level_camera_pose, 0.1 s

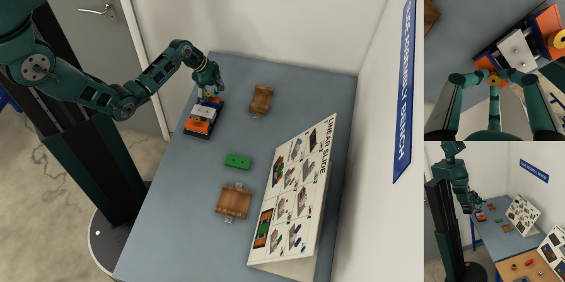R -82 1057 882, -1 100 0, -100 -1 -7, 22, tips 0 -21 153, 16 9 152, -17 10 152. Base. Camera 1128, -5 84 54, 100 6 0
R480764470499600500400499493022t500500500i500500500m500500500 B500500500

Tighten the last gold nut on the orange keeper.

R480764471500600500409500541005t500514493i486492492m515491492
